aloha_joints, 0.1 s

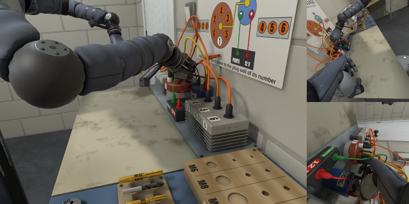R joints 50 37 -65 94 47 -33 -49, 644 -90 115, 76 -4 -65, 5 100 0, 9, tips 17 31 107, 17 66 108, 6 43 75, -10 40 67, -22 39 59. L joints 90 76 -108 116 115 -48 -42, 394 242 142, -16 -6 -98, -34 94 0, 11, tips 17 -29 106, 18 -65 107, 7 -44 74, -10 -40 66, -22 -39 59. Torso joints 786. Base. Camera 372 -721 321, 17 91 -37, 98 -21 -6
[1.562, 1.324, -1.877, 2.031, 2.006, -0.846, -0.731, 0.11, 0.017, -0.029, 0.106, 0.018, -0.065, 0.107, 0.007, -0.044, 0.074, -0.010, -0.040, 0.066, -0.022, -0.039, 0.059, 0.876, 0.654, -1.128, 1.644, 0.825, -0.572, -0.850, 0.09, 0.017, 0.031, 0.107, 0.017, 0.066, 0.108, 0.006, 0.043, 0.075, -0.010, 0.040, 0.067, -0.022, 0.039, 0.059, 0.786, 0.000, 0.000, 0.000]

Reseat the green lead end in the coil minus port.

[1.562, 1.324, -1.877, 2.032, 2.006, -0.846, -0.730, 0.11, 0.017, -0.029, 0.106, 0.017, -0.065, 0.107, 0.007, -0.044, 0.073, -0.010, -0.040, 0.066, -0.021, -0.039, 0.059, 0.864, 0.696, -1.118, 1.697, 0.823, -0.580, -0.836, 0.09, 0.017, 0.031, 0.106, 0.017, 0.065, 0.108, 0.006, 0.044, 0.078, -0.010, 0.041, 0.066, -0.021, 0.039, 0.059, 0.786, 0.000, 0.000, 0.000]
